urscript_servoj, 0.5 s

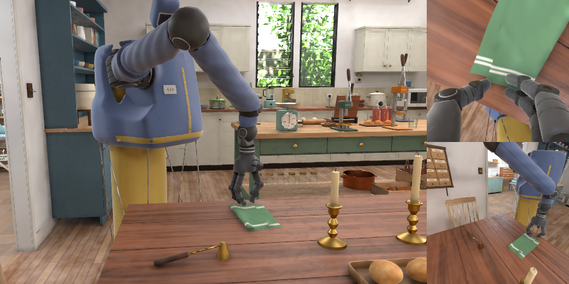R joints 103 21 -127 122 -56 -6 -64, 566 -47 30, 1 0 -100, -35 -94 0, 27, tips 0 -25 176, 15 24 178, -15 24 178. Torso joints 680. Camera 1307 -1169 464, -62 77 -16, 78 63 0
servoj([1.7901, 0.3611, -2.2145, 2.1262, -0.9789, -0.1067, -1.1210])
rq_move(210)
set_thumb([0.000, -0.025, 0.176])
set_index([0.015, 0.024, 0.178])
set_middle([-0.015, 0.024, 0.178])
set_torso([0.680])

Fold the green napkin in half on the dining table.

servoj([1.7798, 0.3587, -2.2178, 2.1182, -0.9761, -0.1140, -1.1262])
set_thumb([0.000, -0.026, 0.176])
set_middle([-0.015, 0.025, 0.178])
